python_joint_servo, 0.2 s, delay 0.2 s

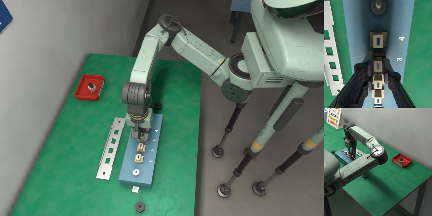R joints 37 111 -78 113 -66 92 -2, 612 174 91, 0 0 -100, -99 14 0, 15. Torso joints 555. Base. Camera 528 599 857, 1 -58 -81, -100 1 -2
arm.servo_j([0.643, 1.937, -1.359, 1.978, -1.149, 1.610, -0.043])
arm.gripper.move(0.015)
torso.move(0.555)
base.move(0.000, 0.000, 0.000)

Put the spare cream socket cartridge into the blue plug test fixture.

arm.servo_j([0.643, 1.932, -1.366, 1.984, -1.157, 1.603, -0.040])
arm.gripper.move(0.000)
